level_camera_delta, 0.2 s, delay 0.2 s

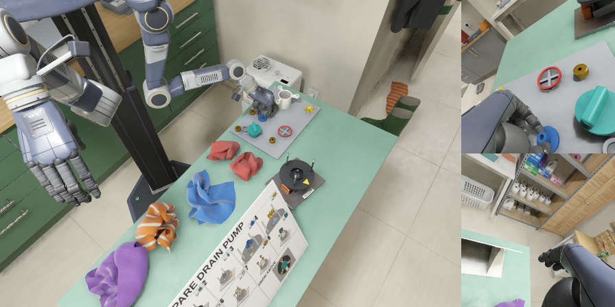R -296 439 284, 0 100 0, 44 0 -90, 96, tips 15 -12 123, 21 106 124, 4 106 125, -13 107 122, -28 104 102. L 70 938 837, 0 100 0, -96 0 29, 4, tips 15 -31 124, 16 -57 125, 7 -44 72, -10 -40 64, -21 -39 57. Base. Camera 966, -6 82 57, 100 7 0

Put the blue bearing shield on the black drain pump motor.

R500500500500500500500 L500498499500500500496t500492499i501507498m500500495r500500495l500499496 B500500500
